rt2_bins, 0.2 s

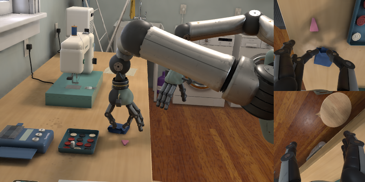R 613 -96 75, 0 0 -100, 0 100 0, 126, tips 0 -75 145, 23 74 147, 0 74 147, -23 74 147. L 608 208 44, -6 -6 -100, 78 62 -9, 20, tips 0 29 145, 23 -74 147, 0 -8 146, -23 -74 146. Camera -251 1005 556, 67 -68 -30, -69 -72 7

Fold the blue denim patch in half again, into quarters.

0 128 128 128 128 128 128 0 128 128 128 128 128 128 128 128 128 128 128 128 128 128 125 128 127 129 215 128 128 128 128 128 128 128 128 128 128 128 128
